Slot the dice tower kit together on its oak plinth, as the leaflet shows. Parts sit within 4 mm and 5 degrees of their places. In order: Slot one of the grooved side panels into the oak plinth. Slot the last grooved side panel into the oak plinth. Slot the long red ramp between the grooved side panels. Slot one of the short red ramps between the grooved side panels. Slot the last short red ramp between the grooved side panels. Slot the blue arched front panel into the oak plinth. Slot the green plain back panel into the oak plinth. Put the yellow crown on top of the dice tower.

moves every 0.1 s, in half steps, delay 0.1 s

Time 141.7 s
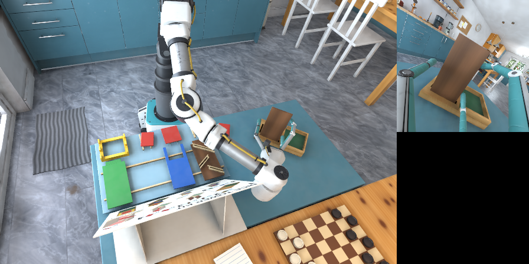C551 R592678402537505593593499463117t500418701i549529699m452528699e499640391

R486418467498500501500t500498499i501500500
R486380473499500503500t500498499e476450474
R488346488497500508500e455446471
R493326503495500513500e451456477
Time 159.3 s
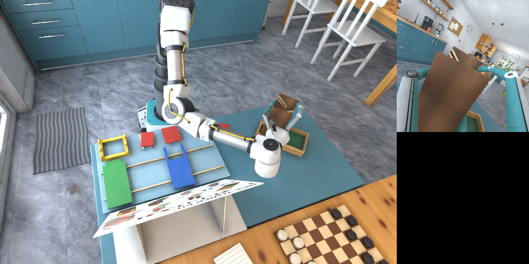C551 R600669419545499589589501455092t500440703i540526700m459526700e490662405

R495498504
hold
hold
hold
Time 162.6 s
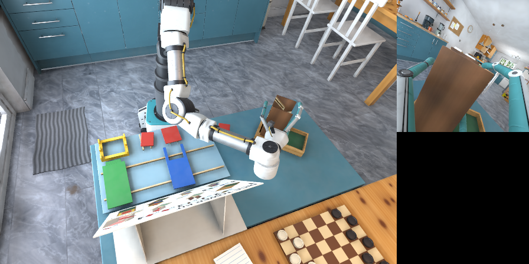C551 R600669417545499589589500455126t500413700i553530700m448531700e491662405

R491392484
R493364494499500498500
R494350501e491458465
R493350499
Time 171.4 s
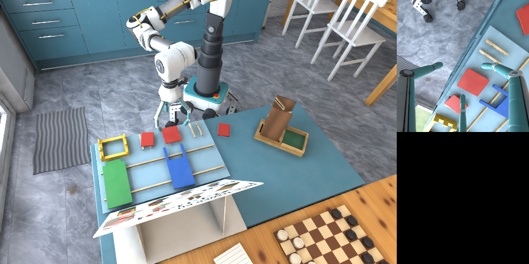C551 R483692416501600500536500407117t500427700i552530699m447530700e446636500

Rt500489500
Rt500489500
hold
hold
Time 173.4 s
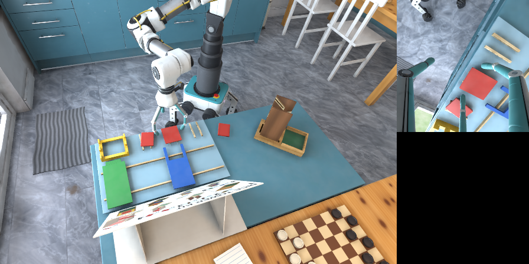C551 R479699416501600500534500406126t500413700i552530699m447530700e446638502

Rt500513501i480488500m521488500
hold
Rt500513501i481489500m519489500
Rt500512499i482491499m519490498
Rt500511499i481493499m520492498
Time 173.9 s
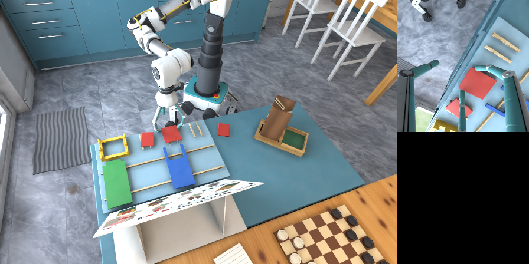C551 R479699416501600500534500406093t500428701i539519700m461519701e446638502

Rt500509499i481495498m520495498
Ri481498498m519499498
Ri481497498
hold
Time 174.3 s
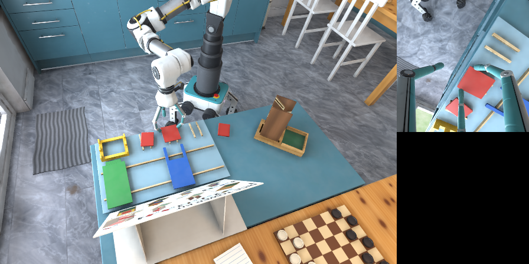C551 R479699416501600500534500406083t500439700i539517701m462517701e446638502

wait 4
R501500502
hold
hold
R501482502
R499464503
R499444503
R500434504
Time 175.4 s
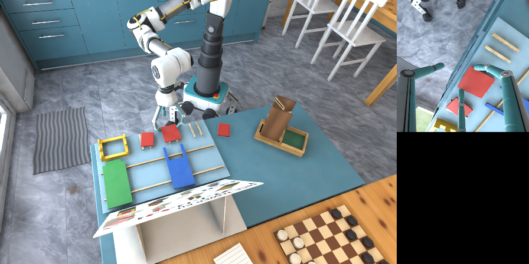C551 R479696416501600500534500406083t500439700i539517701m462517701e446637502

R502436504
R502444504
R503460503
hold
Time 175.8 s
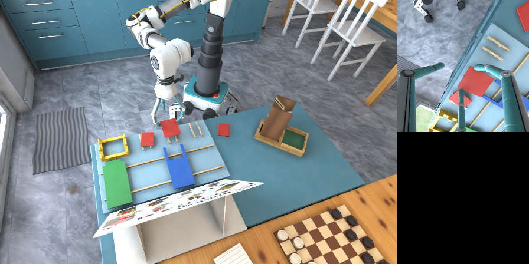C551 R479687417501600500534500406083t500439700i539517701m462517701e445635501

hold
hold
hold
hold
Re510516493
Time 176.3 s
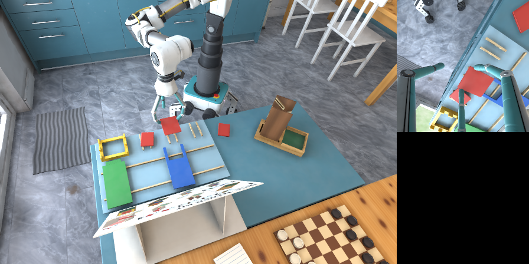C551 R479685417501600500534500406083t500439700i539517701m462517701e445634500

Re523538492
Re535556489
Re543564488
Re542558486
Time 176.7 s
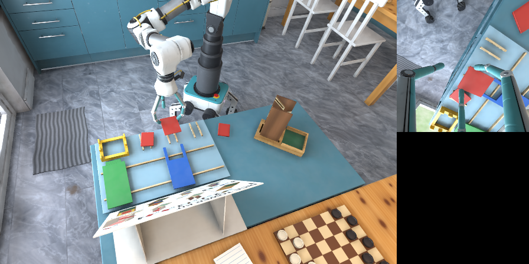C551 R479685416501600500534500406083t500439700i539517701m462517701e447639500

R506492498498502501500
R520480487490506498500e517518488
R540464472479508496500
R565446453466512493500
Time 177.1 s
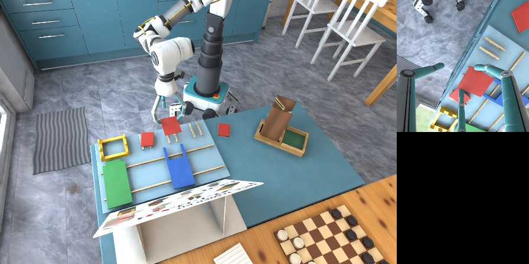C551 R481684415502600498532497405083t500439700i539517701m462517701e453646498

R589434438457514490500
R608422432448514485500
R619418432444512481500
R623416436442510477500
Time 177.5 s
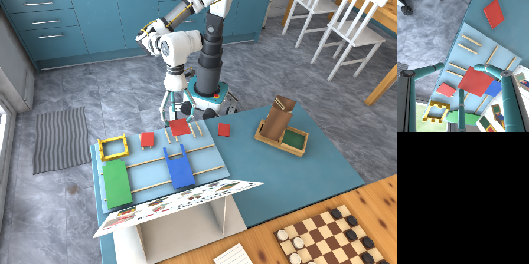C551 R494674404506597475525475407083t500439700i539517701m462517701e457650495

R623420443442504472500
R626422448445498467500
R630422453446492465500e540544502
R635418459449486463500
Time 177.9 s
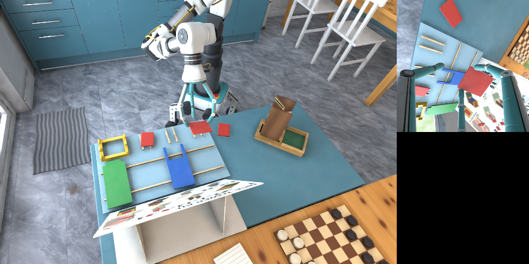C551 R514662393517583448517445418083t500440700i539517701m462517701e463656494

R641416468453480461500
R642414480457474460500
R641416494459468461500
R639418514464460461500
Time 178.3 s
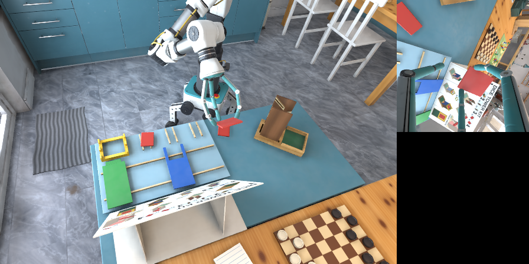C551 R537648386538563432512424436083t500440700i539517701m462517701e470662493

R637418530469454463500
R636414544475448467500
R633412552481444471500
R631412561487440475500
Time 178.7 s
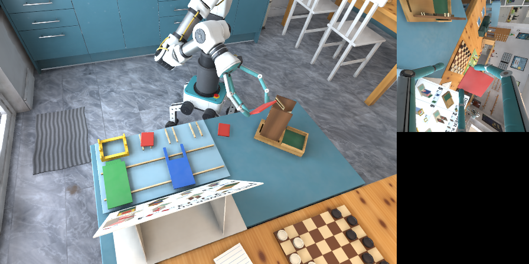C551 R560635390564543436510413451083t500440700i539517701m462517701e476665491

R625414573491436480500
R615414581497430488500
R604416586503428497500
R589416586508426508500
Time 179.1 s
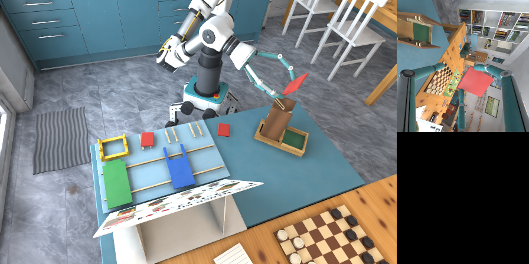C551 R578623400583534456515410459083t500440700i539517701m462517701e477662484

R573418584512428517500
R559420586514430527500
R544424583515434535500
R527424578514440544500
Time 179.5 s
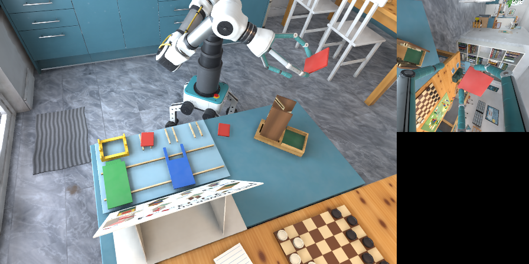C551 R593610416590543496539415465083t500440700i539517701m462517701e481640463

R512426569513448551500
R501426558514454557500
R490428548512462564500
R479432537510468568500
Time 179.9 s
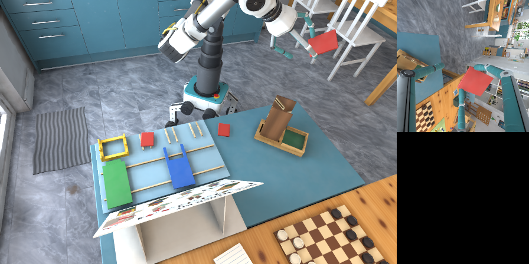C551 R594601428573564524568432473083t500440700i539517701m462517701e488614449

R473438529507476567500
R474452520502484551500
R480464513500492535500
R484478509500496524500
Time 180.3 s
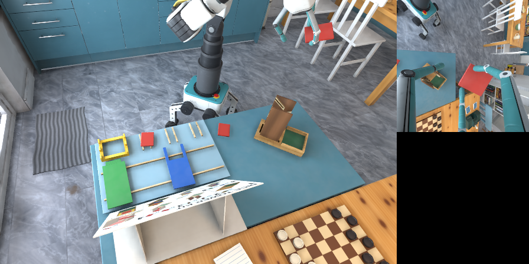C551 R589594433545582534589459481063t500440700i522515699m478516699e496592444

R492484508499496518500
R497486508500496515500
R494486507500496515500
R486484504499500513500e504464505
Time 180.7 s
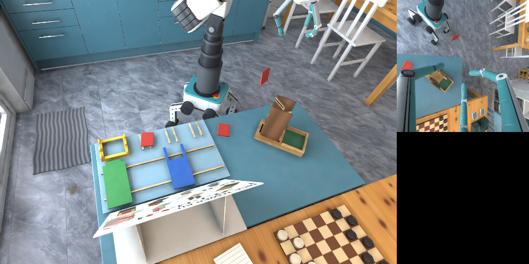C551 R587592433536586535593468483060t500440700i520514699m481515699e499585443

R484484503499500513500e487438514
R484484503499500513500e487436514
R481482502499500518500e488426518
R472472501496500532500e497376534
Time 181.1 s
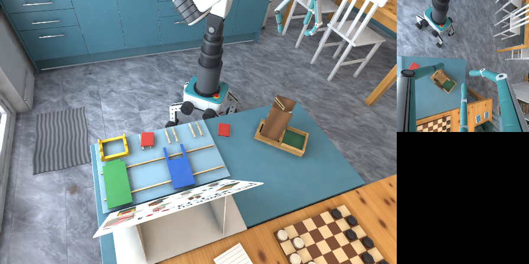C551 R585590434529589536595475484060t500440700i520514699m481515699e499577445

R463462501495500548500e516324556
R457478497492502558500e529312568
R452508495491504560500e538344564
R457564490490506552500e533392551
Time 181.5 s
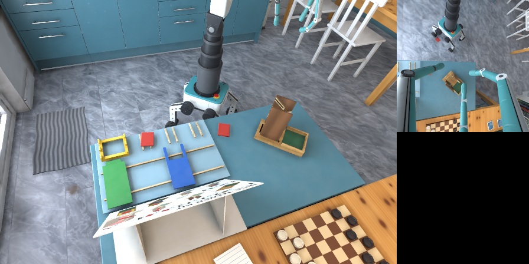C551 R579587433507594534599498485060t500440700i520514699m481515699e502551454

R466612486490506543500e527430536
R470648487491508534500e515472515
R468664492491508530500e508506494
R469668494491506525500e508530479
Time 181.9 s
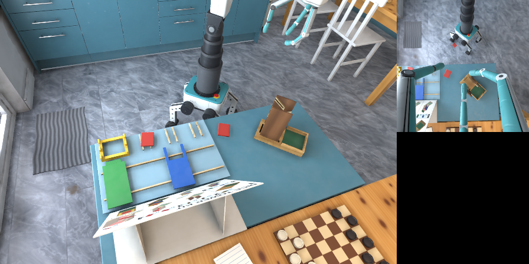C551 R573600431487595530596519481060t500440700i520514699m481515699e505542458

R471668493491506525500e516538471
R473668494491506525500
R476670495490506526500
R479672496490506526500
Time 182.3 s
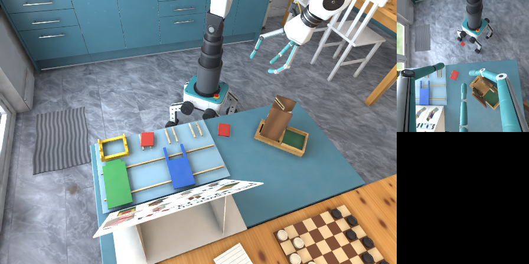C551 R567630429473592527591533476060t500440700i520514699m481515699e508548454

R482674495490506526500
R489664494492506523500
R494644492493504518500
R502612490494502511500
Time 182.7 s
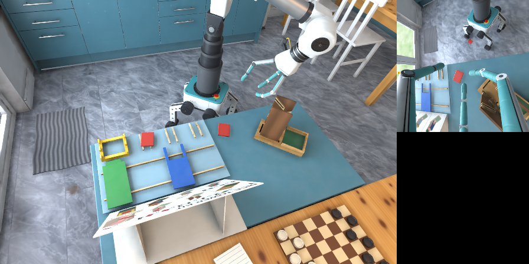C551 R564656427461589524585545472060t500440700i520514699m481515699e518557448

R512580488496502506500
R514550492
R512526497
hold
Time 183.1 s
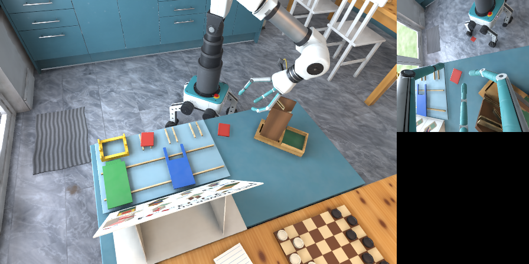C551 R565669425457587523582549470060t500440700i520514699m481515699e524561446

hold
hold
R499498503
hold
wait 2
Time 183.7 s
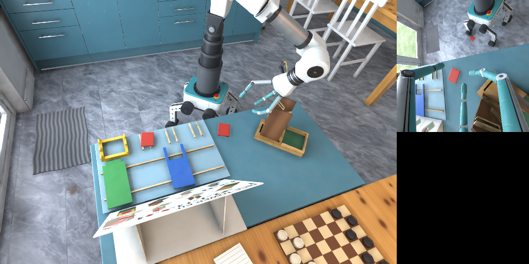C551 R566670425457588523582548470060t500440700i520514699m481515699e525561445

hold
R497496503
R495494504
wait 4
R499498503 B498503496
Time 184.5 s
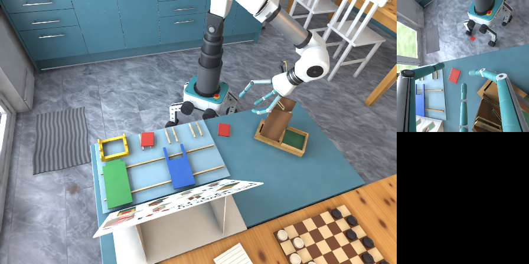C551 R566670425457588523582548470060t500440700i520514699m481515699e524561445

B493509488
B487518479
B481526469
B476533460
